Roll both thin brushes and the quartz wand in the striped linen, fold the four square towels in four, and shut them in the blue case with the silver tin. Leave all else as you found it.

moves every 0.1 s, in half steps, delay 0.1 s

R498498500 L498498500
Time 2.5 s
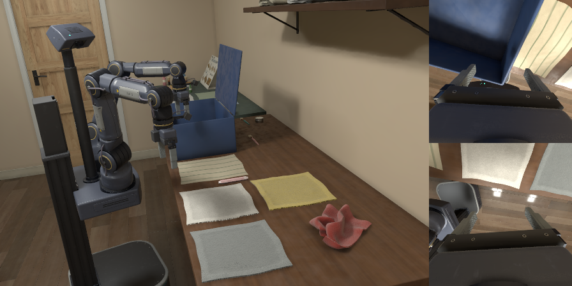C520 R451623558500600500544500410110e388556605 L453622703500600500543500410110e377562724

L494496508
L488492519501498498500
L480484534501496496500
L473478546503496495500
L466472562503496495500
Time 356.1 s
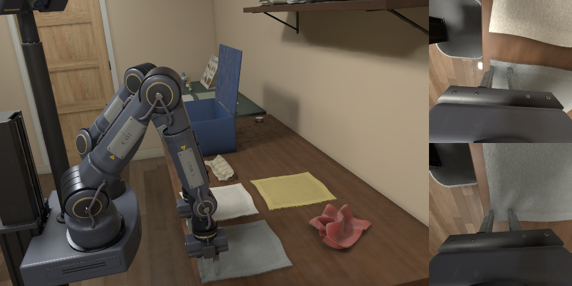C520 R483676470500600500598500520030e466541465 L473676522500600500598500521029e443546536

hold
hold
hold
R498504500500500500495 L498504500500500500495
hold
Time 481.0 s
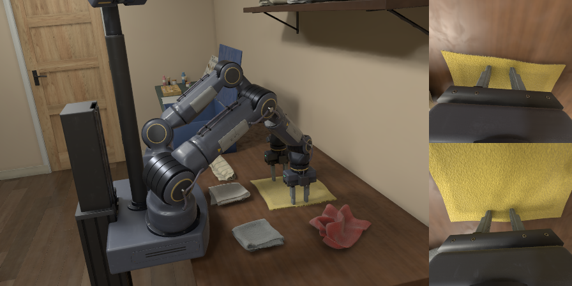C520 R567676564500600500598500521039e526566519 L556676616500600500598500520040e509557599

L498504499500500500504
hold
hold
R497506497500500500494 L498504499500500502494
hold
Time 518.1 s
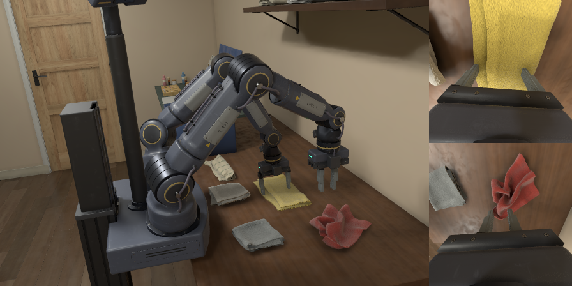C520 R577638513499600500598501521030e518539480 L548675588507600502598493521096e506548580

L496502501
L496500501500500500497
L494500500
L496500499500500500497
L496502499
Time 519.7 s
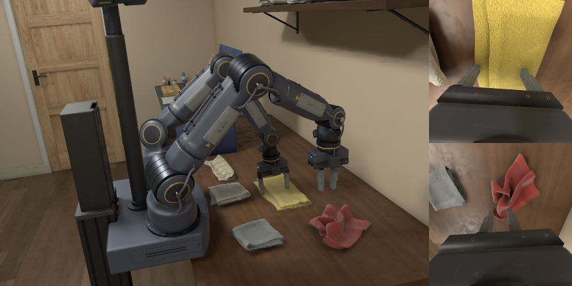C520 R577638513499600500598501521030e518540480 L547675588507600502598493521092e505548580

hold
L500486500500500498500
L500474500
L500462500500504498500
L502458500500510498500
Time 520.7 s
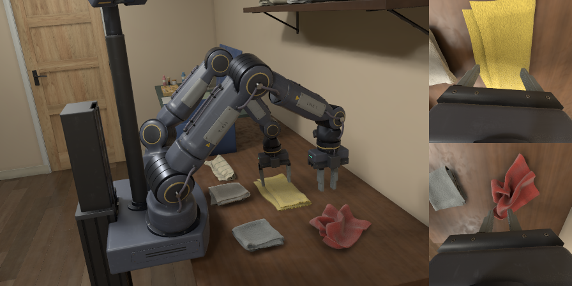C520 R577638513499600500598501521030e518540480 L549666588507600501600493499084e501543583

L504496501500532502500
L504496501500532502500
L504496501500532500495
L504496501502532500500
L504496499502532501500
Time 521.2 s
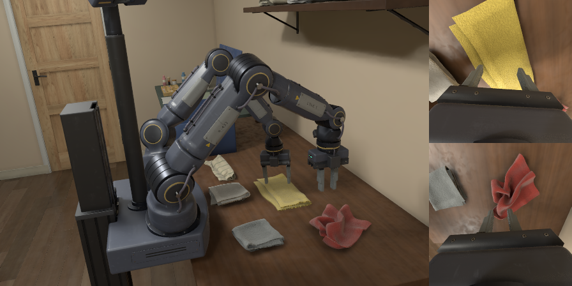C520 R577638513499600500598501521030e518539480 L551666588506600499595494470077e501544587

L504498499500532502500
L504498501500532502495
L504496501500530502500
L504496499500532502500
L504496501500532500500
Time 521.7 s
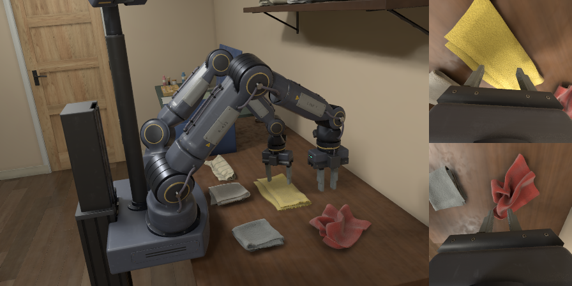C520 R577638513499600500598501521030e518539480 L552665588504600499583496444072e501545591

L504498501500532502496
L504496501502532501500
L504498499502532501497
L504496501500532502500
L504496501500532502500
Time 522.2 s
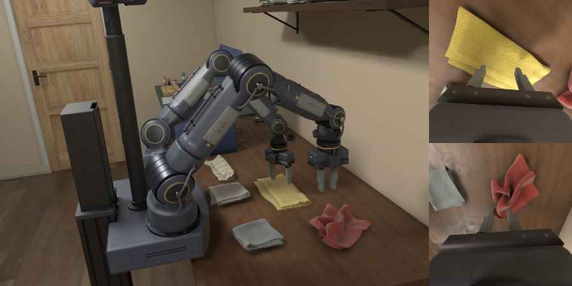C520 R577638513499600500598501521030e518539480 L554665589502600499562498422065e502546593

L504496501500530500500
L504498499500530500495
L504496501500532502500
L504496501502532501500
L502496501502528500500
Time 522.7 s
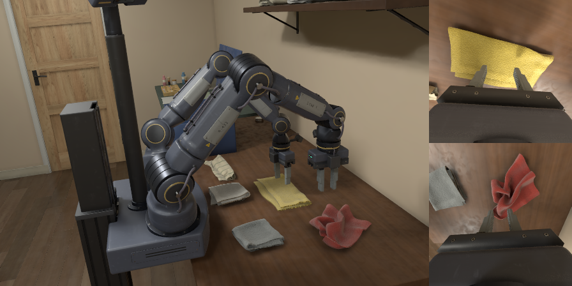C520 R577638513499600500598501521030e518539480 L555664589500600499537499407060e502547597

L502498500500522500500
L502498500500516502500
L500498500500512502503
L500498500
hold
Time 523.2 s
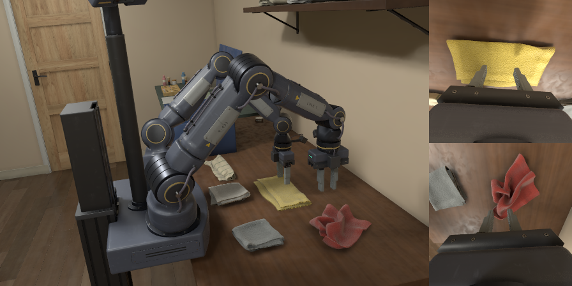C520 R577638513499600500598501521030e518539480 L556664589499600499521500402060e503549598

hold
L498498499500500500503
L498498499500500500495
hold
hold
L498506500500500498505
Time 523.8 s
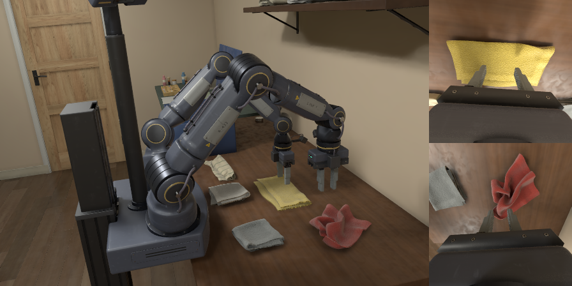C520 R577638513499600500598501521030e518539480 L556664589499600499521500402061e503549598

L500512500
L500520498
L501526498502500500500
L501530498
L501528498
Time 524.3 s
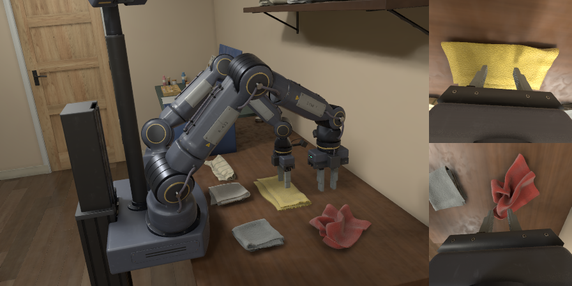C520 R577638513499600500598501521030e518539480 L557669589500600500521500402058e505551598

L500524498
L500516498
L500508500
hold
hold
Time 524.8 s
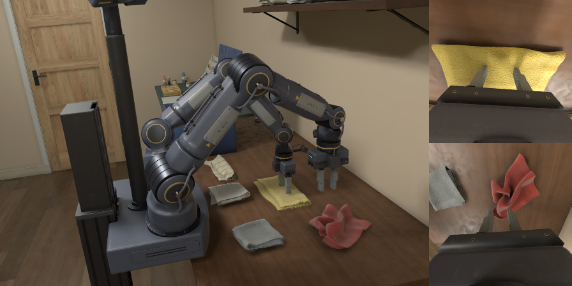C520 R577638513499600500598501521030e518539480 L557674588500600500521500402058e508554597

L498498499
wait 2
L498500500
L498502500
L498506500
L498506499
L498506499
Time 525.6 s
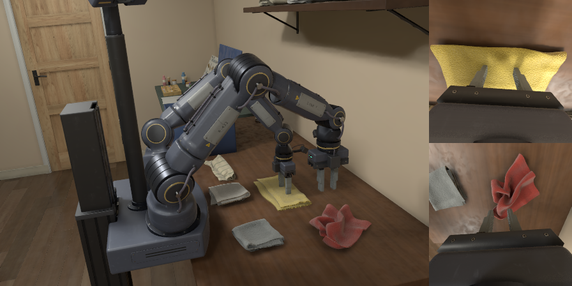C520 R577638513499600500598501521030e518539480 L557675588500600500521500402058e508555597

L498508500
hold
hold
L498504500500500500496
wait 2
L498506499
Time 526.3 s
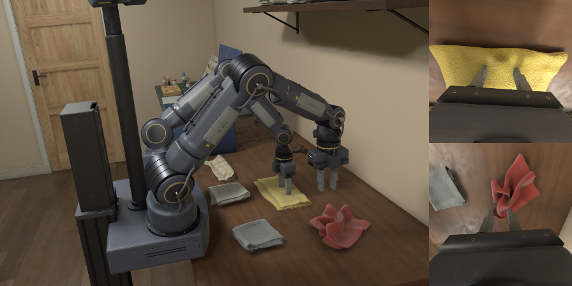C520 R577638513499600500598501521030e518540480 L557675588500600500521500402058e508555597

hold
hold
L498504500500500500496
hold
L498506499
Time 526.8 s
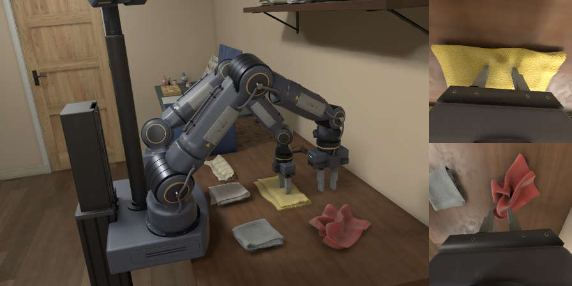C520 R577638513499600500598501521030e518540480 L557675588500600500521500402051e508555597

hold
L498506499500500498495
hold
L498504500500500500500
hold
L498506499500500500496
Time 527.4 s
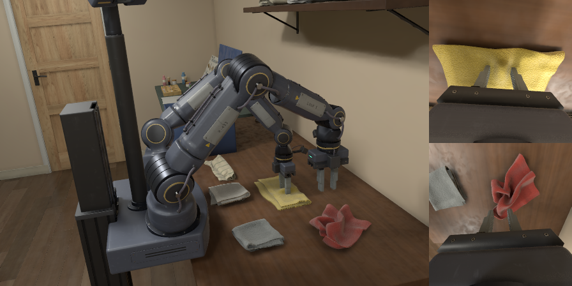C520 R577638513499600500598501521030e518540480 L557675588501600500521500402046e508555597

hold
hold
hold
L496506501500500500496
hold
hold
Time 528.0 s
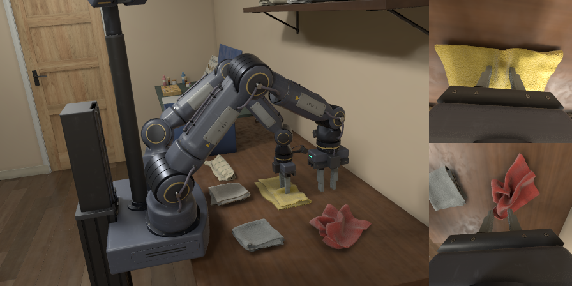C520 R577638513499600500598501521030e518540480 L558675588501600500521500402039e508555597

hold
L496506499500500500496
hold
hold
hold
L496506499499500502495
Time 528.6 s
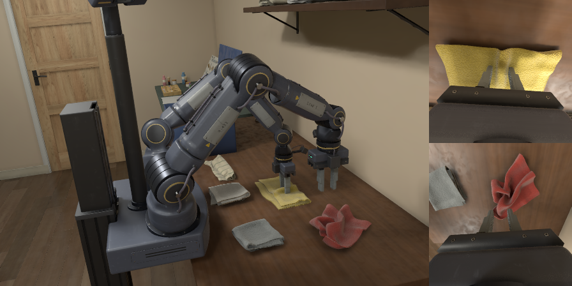C520 R577638513499600500598501521030e518540480 L558675588501600500521500402035e508555597

hold
hold
hold
L496506499500500500496
hold
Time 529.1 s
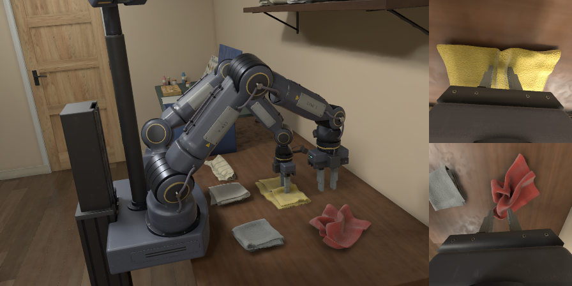C520 R577638513499600500598501521030e518540480 L557675588501600500521500402027e508555597

hold
hold
L498506499500500500495
hold
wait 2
L496506501500500500496
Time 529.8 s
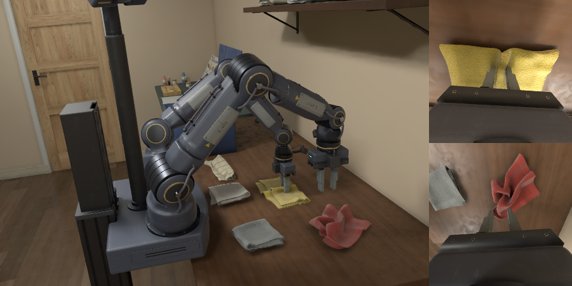C520 R577637513499600500598501521030e518540480 L558675588501600500521500402023e508555597

hold
hold
hold
L496506499500500502495
hold
hold
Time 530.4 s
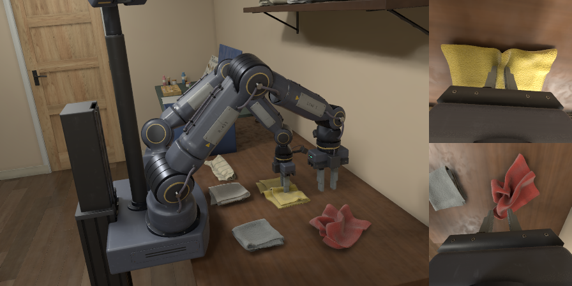C520 R577638513499600500598501521030e518540480 L558675588501600500521500402017e508555597

hold
L498506499500500500494
hold
hold
hold
L496506501500500500494
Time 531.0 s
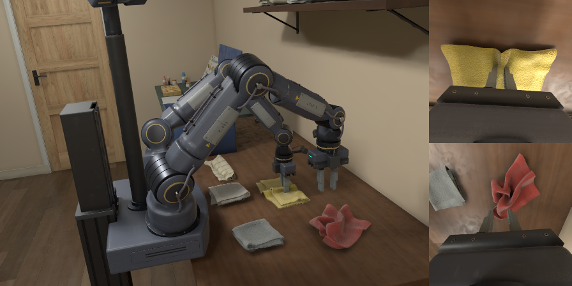C520 R577637513499600500598501521030e518540480 L558675588501600500521500402014e508555596

hold
hold
hold
L496506501500500500494
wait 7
L498496500
L496490501
L496482501
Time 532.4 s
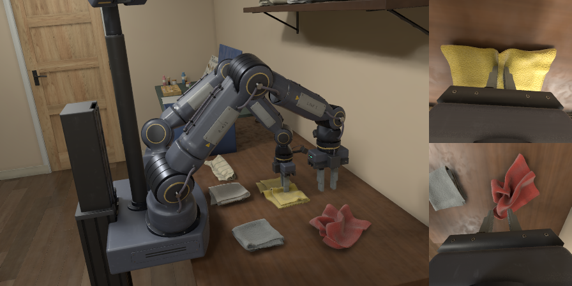C520 R577638513499600500598501521030e518540480 L558675588501600500521500402012e508555597

L496470501
L498458499
L498452499
L498448499
L498448499499500502500
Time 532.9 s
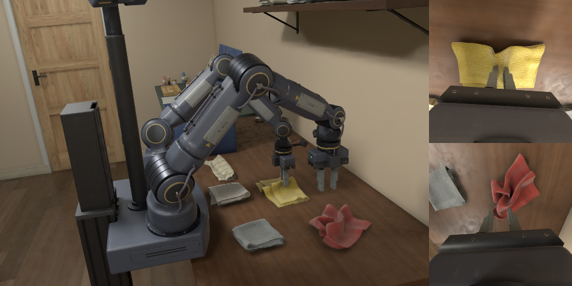C520 R577637513499600500598501521030e518539480 L557667588501600500521500402012e504550597

L498448500
L499450502
L497450503
L497450503
L496450507
